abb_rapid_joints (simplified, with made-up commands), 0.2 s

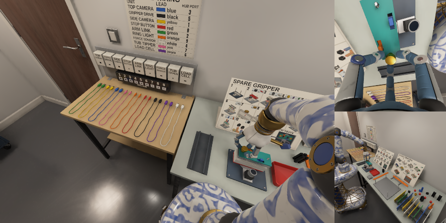R joints -28 4 -38 125 2 52 -147, 387 -55 928, 0 -1 -100, -71 70 -1, 31, tips 0 -23 147, 21 12 147, -20 12 146. Torso joints 455. Base. Camera 14 177 1477, 63 22 -75, 33 -94 0
MoveAbsJ [-27.9,3.6,-38.1,125.0,1.9,52.1,-146.7], v10, fine, tool0;
g_MoveTo 31.1;
Set_thumb [0.0,-23.4,146.6];
Set_index [20.5,11.9,146.8];
Set_middle [-20.4,11.7,146.2];
Set_torso [454.6];
Set_base [0.0,0.0,0.0];

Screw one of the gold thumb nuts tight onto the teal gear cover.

MoveAbsJ [-27.9,3.6,-38.1,125.1,1.9,52.0,-146.7], v10, fine, tool0;
g_MoveTo 27.0;
Set_thumb [0.0,-20.4,146.6];
Set_index [17.5,9.9,146.8];
Set_middle [-18.4,10.7,146.2];
Set_base [0.0,0.1,0.0];
